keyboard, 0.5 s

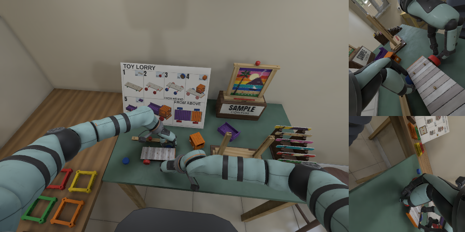R -24 667 265, 2 94 34, -100 0 4, 3, tips 12 31 105, 17 47 105, 3 47 106. L -26 664 364, -1 99 -12, -100 0 6, 15, tips 12 -20 105, 12 -57 105, 6 -38 53. Base. Head 6 49. Camera 686, 0 77 64, 100 0 0

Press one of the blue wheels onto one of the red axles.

R> r28 s13 x1 L> r8 z5 thumb -1 16 3 index -2 -15 2
